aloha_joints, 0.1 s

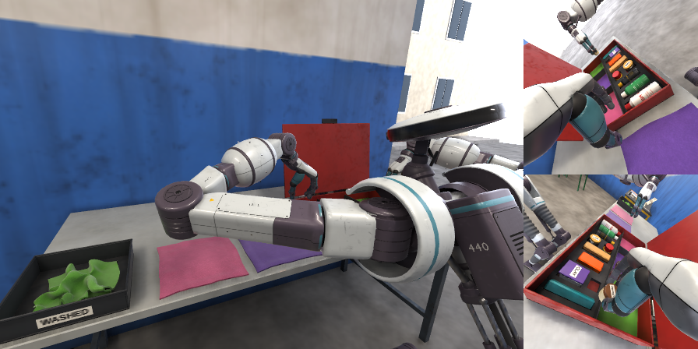R joints 131 87 -84 108 127 -85 -66, 559 -454 958, 0 -1 -100, 4 100 -1, 32, tips 22 31 153, 30 84 154, 6 83 154. L joints 124 61 -69 128 108 -67 -25, 560 113 995, 15 -1 -99, 0 100 -1, 57, tips 20 -12 153, 30 -89 156, 6 -90 155. Torso joints 285. Base. Camera -252 677 1361, 87 -40 -28, -41 -91 2
[2.159, 1.061, -1.210, 2.239, 1.877, -1.178, -0.429, 0.48, 0.020, -0.012, 0.153, 0.030, -0.089, 0.156, 0.006, -0.090, 0.155, 2.284, 1.523, -1.467, 1.877, 2.213, -1.484, -1.147, 0.27, 0.022, 0.031, 0.153, 0.030, 0.084, 0.154, 0.006, 0.083, 0.154, 0.285, 0.000, 0.000, 0.000]

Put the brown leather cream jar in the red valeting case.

[2.148, 1.130, -1.200, 2.183, 1.954, -1.229, -0.537, 0.48, 0.020, -0.012, 0.153, 0.030, -0.089, 0.155, 0.006, -0.090, 0.155, 2.274, 1.530, -1.475, 1.953, 2.216, -1.438, -1.122, 0.14, 0.023, 0.044, 0.150, 0.029, 0.077, 0.153, 0.006, 0.080, 0.153, 0.283, 0.000, 0.000, 0.000]
